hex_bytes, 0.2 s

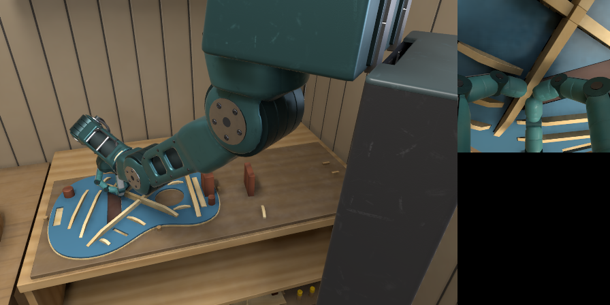R -331 638 812, -2 100 -8, -49 -8 -87, 7, tips 0 -17 136, 7 4 136, -8 5 134. Base. Camera 665, 0 52 85, 100 0 0

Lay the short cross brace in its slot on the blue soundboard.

800800800800800800FFF800800800800800800800800800800800800
